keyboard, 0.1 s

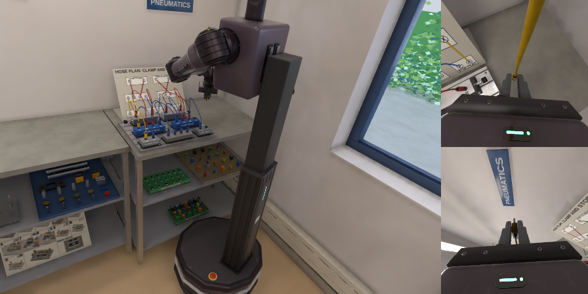R -28 245 1691, -94 -14 31, -10 98 14, 13. L 1 616 1625, -2 82 57, 100 0 3, 13. Base. Camera 1612, 7 51 86, 99 -14 0

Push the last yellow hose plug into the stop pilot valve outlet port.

R> a1 f5 k1 x12 L> d1 r1 s2 x12
